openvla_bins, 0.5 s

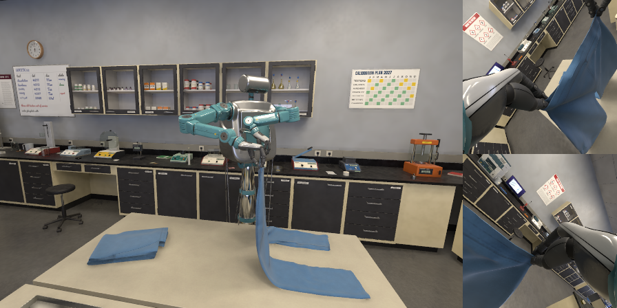R 142 52 1026, 34 93 -12, 85 -36 -38, 0, tips 15 37 125, 21 50 125, 4 48 125. L 197 -1 1317, 7 99 12, -79 -1 61, 0, tips 16 -41 126, 23 -50 126, 6 -52 126. Base. Camera 778, 1 -98 -18

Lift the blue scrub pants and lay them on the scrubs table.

133 128 127 128 128 128 0 128 128 128 128 128 128 128 128 128 133 128 127 128 128 128 1 128 128 128 128 128 128 128 128 128 126 125 128
